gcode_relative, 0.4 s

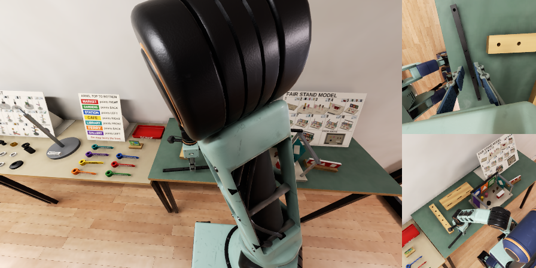R 348 203 47, 0 0 -100, 99 15 0, 30. Base. Camera 1 140 618, 70 4 -72, 6 -100 0

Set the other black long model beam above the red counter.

G91 G1 X2.4 Y1.2 Z-14.1
